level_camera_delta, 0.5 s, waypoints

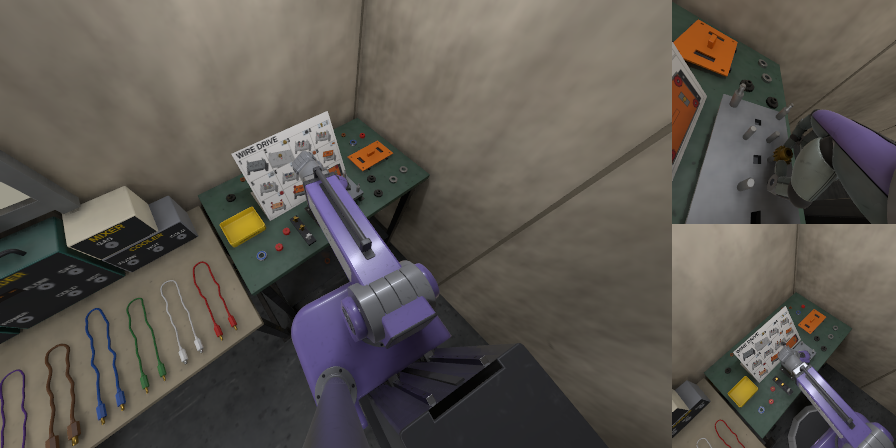R 8 731 563, 0 100 0, 99 0 12, 2, tips 18 31 105, 18 63 105, 7 32 70, -7 29 65, -17 31 56. Base. Camera 826, 0 86 50, 100 0 0

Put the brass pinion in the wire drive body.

R500504504500500500498t500505497i501492496m500500500r500500499l501500500 B500500500
